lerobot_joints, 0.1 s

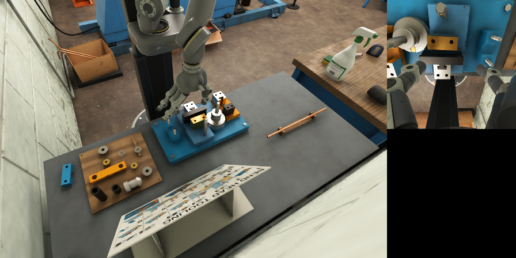R joints -53 39 -68 125 33 57 30, 488 -34 150, 1 -2 -100, -1 -100 2, 98, tips 0 -62 176, 30 124 158, 0 59 178, -30 119 162. Torso joints 839. Base. Camera 967 -287 729, -51 29 -81, 47 88 2
{"j1.pos": -52.9, "j2.pos": 38.9, "j3.pos": -67.8, "j4.pos": 124.6, "j5.pos": 32.7, "j6.pos": 57.4, "j7.pos": 30.3, "grip.pos": 64, "thumb_x.pos": 0.0, "thumb_y.pos": -61.8, "thumb_z.pos": 175.9, "index_x.pos": 30.3, "index_y.pos": 123.7, "index_z.pos": 157.9, "middle_x.pos": 0.0, "middle_y.pos": 59.3, "middle_z.pos": 177.9, "ring_x.pos": -30.3, "ring_y.pos": 119.3, "ring_z.pos": 161.7, "t1.pos": 839.2, "forward.pos": 0.0, "left.pos": 0.0, "turn_left.pos": 0.0}

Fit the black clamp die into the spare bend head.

{"j1.pos": -48.4, "j2.pos": 41.0, "j3.pos": -69.3, "j4.pos": 121.9, "j5.pos": 32.4, "j6.pos": 58.0, "j7.pos": 29.7, "grip.pos": 54, "thumb_x.pos": 0.0, "thumb_y.pos": -57.8, "thumb_z.pos": 175.9, "index_x.pos": 30.3, "index_y.pos": 125.2, "index_z.pos": 157.3, "middle_x.pos": 0.0, "middle_y.pos": 47.3, "middle_z.pos": 177.9, "ring_x.pos": -30.3, "ring_y.pos": 124.3, "ring_z.pos": 156.4, "t1.pos": 838.2, "forward.pos": 0.0, "left.pos": 0.0, "turn_left.pos": 0.0}
